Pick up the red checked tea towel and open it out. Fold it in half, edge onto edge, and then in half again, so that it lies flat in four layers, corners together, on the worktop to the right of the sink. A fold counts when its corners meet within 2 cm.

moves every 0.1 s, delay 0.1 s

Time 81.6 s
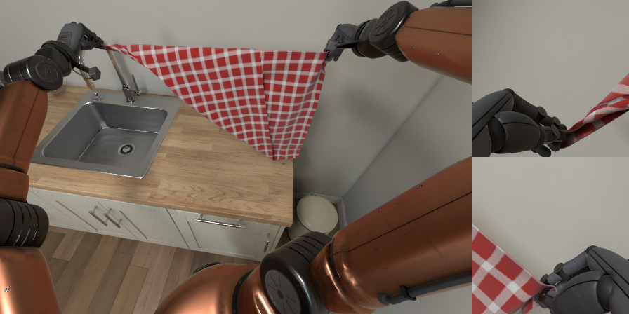C553 R558572386483591539510462592000t513537603i518542605m504537604r489538602e560525270 L406572404511563577501577437000t513458604i519454607m503463604r490462603e408584279 E464552

hold
hold
hold
hold
hold
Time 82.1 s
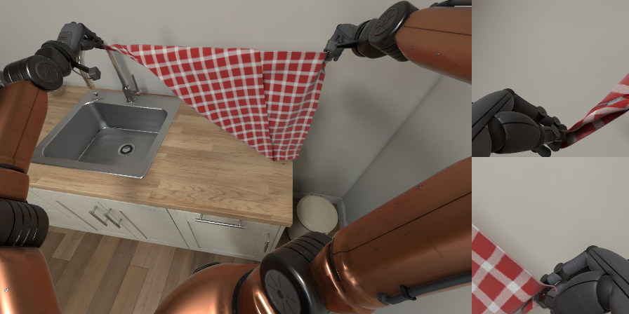C553 R558572386483591539510462592000t513537603i518542605m504537604r489538602e560525270 L406572404511563577501577437000t513458604i519454607m503463604r490462603e408584279 E464552

hold
hold
hold
hold
hold
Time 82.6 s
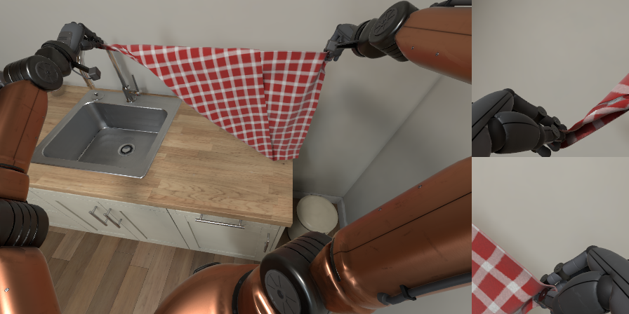C553 R558572386483591539510462592000t513537603i518542605m504537604r489538602e560525270 L406572404511563577501577437000t513458604i519454607m503463604r490462603e408584279 E464552

hold
hold
hold
hold
hold
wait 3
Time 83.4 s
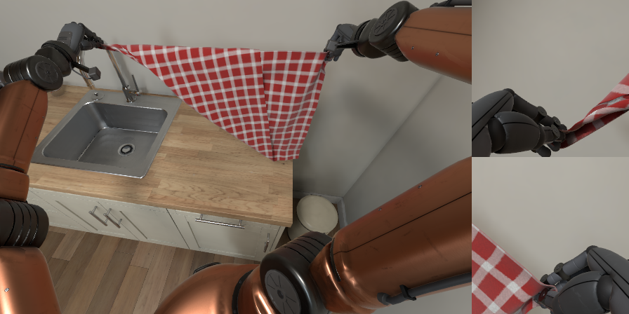C553 R558572386483591539510462592000t513537603i518542605m504537604r489538602e560525270 L406572404511563577501577437000t513458604i519454607m503463604r490462603e408584279 E464552

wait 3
Le500492498
Le500488497
Le500489497
hold
R499496500500499498500 L502504499500499498500e498491495
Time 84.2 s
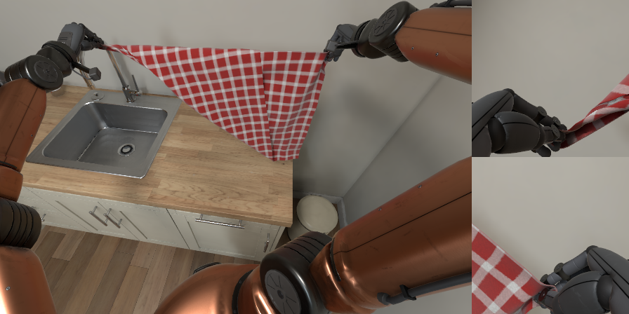C553 R558573386483591539510462592000t513537603i518542605m504537604r489538602e560525270 L406572404511563577501577437000t513458604i519454607m503463604r490462603e408580279 E464552

R490484500501496492500 L509521496499498492500e492484488
R482472500502493487500 L514537492498497486500
R478468500502492485500 L516545489498497484500
R478469500502492485500 L516545488498497484500
R479469500502493485500 L514545489497497484500
